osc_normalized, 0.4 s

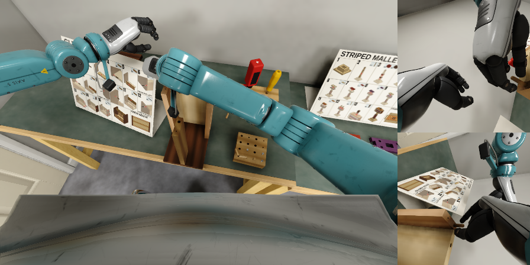R 499 97 1089, 59 -19 -78, 43 89 11, 8, tips 15 31 124, 15 63 125, 6 43 74. L 575 144 1149, 64 -42 -65, -33 62 -72, 21, tips 15 -29 124, 21 -65 126, 4 -65 126. Base. Head 0 62. Camera 95 0 1476, 47 0 -88, 0 -100 0

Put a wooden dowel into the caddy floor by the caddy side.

[-0.012, 0.011, 0.066, 0.000, 0.000, 0.000, 0.84, 0.000, 0.000, 0.000, 0.000, 0.000, 0.000, 0.000, 0.000, 0.000, 0.000, 0.000, 0.000, 0.000, 0.000, 0.000, 0.56, 0.000, 0.000, 0.000, 0.000, 0.000, 0.000, 0.000, 0.000, 0.000, 0.000, 0.000, 0.000, 0.000, 0.000]
